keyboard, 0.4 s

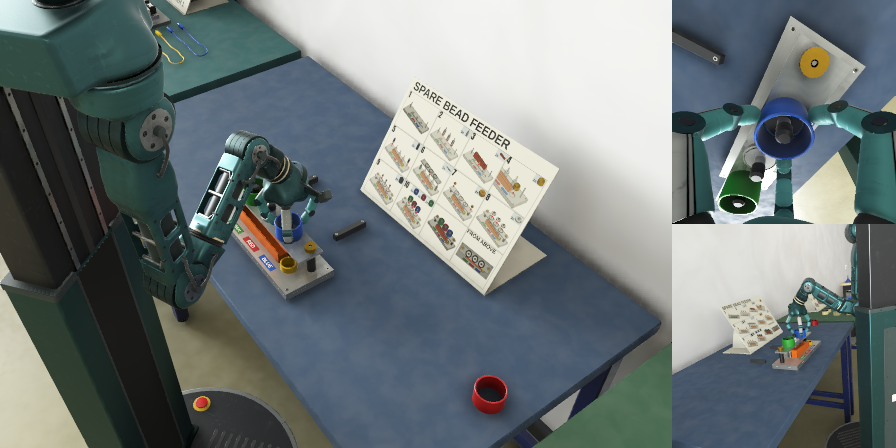R -114 984 1037, 0 100 0, -84 0 -54, 57, tips 0 -36 146, 32 18 144, -32 18 144. Base. Camera 1078, -1 69 73, 100 1 0

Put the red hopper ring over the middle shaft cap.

> d1 r29 s1 z23 thumb 0 -13 7 index 12 7 7 middle -12 7 7
